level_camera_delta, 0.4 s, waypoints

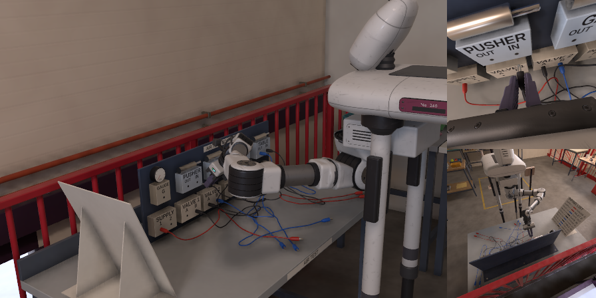R -77 651 1742, -52 75 41, 62 0 79, 12. Base. Camera 824, -1 29 96, 100 4 0

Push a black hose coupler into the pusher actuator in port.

R487498511500500500488 B500500500
